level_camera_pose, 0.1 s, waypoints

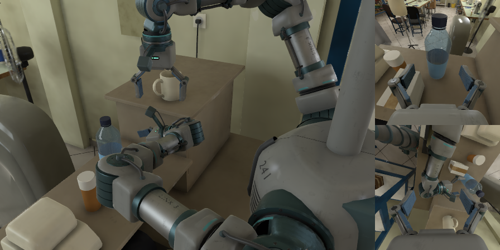R -69 328 677, 0 100 1, -99 0 17, 96. L -189 553 816, -89 35 30, 32 0 95, 96. Base. Camera 901, -1 51 86, 100 1 0
R483582419500600501401500517096 L453638454411535530532500595096 B500500500

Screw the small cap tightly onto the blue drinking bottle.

R483582419500600501401499516095 L456637453411535530532500595096
